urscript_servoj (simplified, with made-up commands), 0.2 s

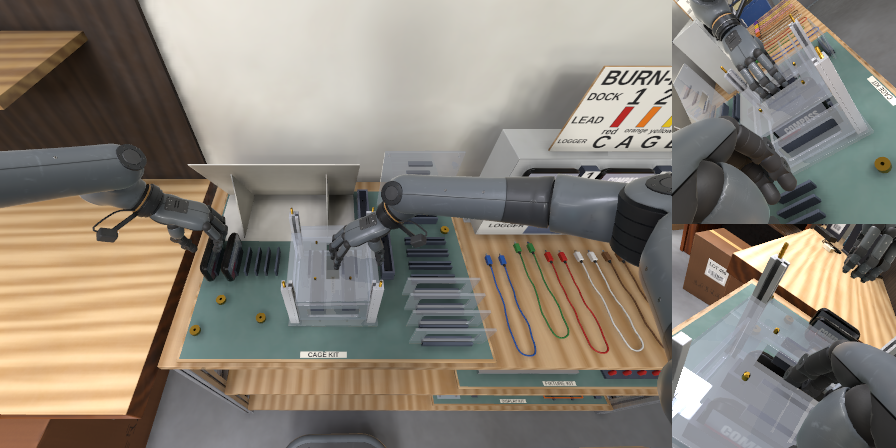R joints 66 47 -88 89 117 -41 -55, 517 -58 139, -11 1 -99, 0 100 1, 83, tips 17 -2 124, 28 98 125, 6 96 124, -17 97 121. L joints 75 80 -98 97 138 -43 -78, 516 285 212, -1 0 -100, -16 99 0, 33, tips 16 -22 124, 26 -72 125, 6 -71 125, -15 -72 121. Torso joints 887. Base. Head -1 52. Camera 127 -1 775, 62 -1 -78, -1 -100 0
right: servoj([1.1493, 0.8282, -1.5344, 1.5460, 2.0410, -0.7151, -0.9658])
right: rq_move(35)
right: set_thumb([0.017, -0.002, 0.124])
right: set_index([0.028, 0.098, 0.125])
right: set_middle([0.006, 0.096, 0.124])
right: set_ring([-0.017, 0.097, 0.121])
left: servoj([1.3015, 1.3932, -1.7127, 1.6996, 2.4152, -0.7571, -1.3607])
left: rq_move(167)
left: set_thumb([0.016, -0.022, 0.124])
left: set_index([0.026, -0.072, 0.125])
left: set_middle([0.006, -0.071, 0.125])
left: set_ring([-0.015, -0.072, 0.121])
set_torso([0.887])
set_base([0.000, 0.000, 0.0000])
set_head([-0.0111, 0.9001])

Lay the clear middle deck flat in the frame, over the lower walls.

right: servoj([1.1099, 0.7973, -1.5230, 1.5002, 2.0353, -0.7084, -1.0028])
right: rq_move(74)
right: set_thumb([0.019, 0.030, 0.124])
right: set_index([0.027, 0.079, 0.127])
right: set_middle([0.006, 0.087, 0.124])
right: set_ring([-0.017, 0.091, 0.122])
left: servoj([1.3015, 1.3946, -1.7129, 1.7013, 2.4153, -0.7566, -1.3610])
left: rq_move(166)
left: set_middle([0.006, -0.072, 0.125])
set_base([0.000, 0.000, 0.0002])
